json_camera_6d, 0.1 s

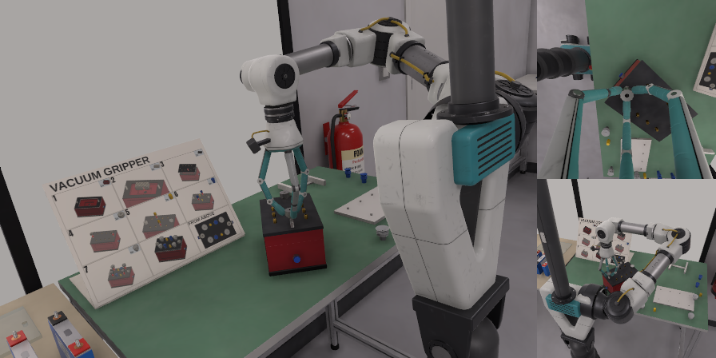R 49 69 914, 13 94 32, -25 -28 93, 21, tips 0 -16 199, 15 9 199, -14 9 199. Base. Camera 517, -13 -94 -33
{"arm": {"position": [0.049, 0.069, 0.914], "rotation": [-0.961, 0.198, -0.194, -0.245, -0.285, 0.927], "gripper": 0.021, "thumb": [0.000, -0.016, 0.199], "index": [0.015, 0.009, 0.199], "middle": [-0.014, 0.009, 0.199]}, "base": [0.000, 0.000, 0.000]}

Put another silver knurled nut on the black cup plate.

{"arm": {"position": [0.049, 0.071, 0.915], "rotation": [-0.961, 0.198, -0.193, -0.245, -0.285, 0.927], "gripper": 0.005, "thumb": [0.000, -0.009, 0.197], "index": [0.006, 0.004, 0.195], "middle": [-0.004, 0.003, 0.195]}, "base": [0.000, 0.000, 0.000]}
